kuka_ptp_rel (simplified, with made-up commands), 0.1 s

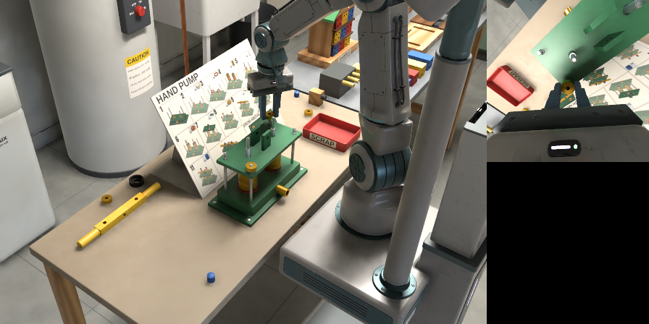R joints 31 8 21 125 -4 48 -158, 422 -78 178, 0 0 -100, 51 86 0, 26. Torso joints 505. Base. Camera -292 920 965, 49 -62 -61, -78 -63 0

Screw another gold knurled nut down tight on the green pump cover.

PTP_REL {A1 -0.06, A2 0.11, A3 0.01, A4 0.13, A5 -0.07, A6 -0.22, A7 0.12}
GRIP(17.1)
